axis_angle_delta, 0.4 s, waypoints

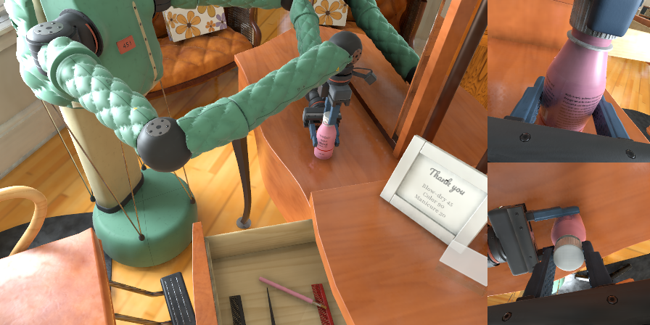R 850 -29 150, 0 0 -100, 53 -85 0, 34. L 855 -37 58, 44 -88 -21, -89 -45 0, 55. Camera 989 -932 841, -29 64 -71, 91 42 1

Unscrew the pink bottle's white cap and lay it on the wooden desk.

right position: -0.1 -0.1 0.3; rotation: -0.01 0.00 1.00 12.3; gripper: 2.4
left position: 0.0 0.0 0.1; rotation: 0.27 -0.93 0.24 0.1; gripper: 4.5
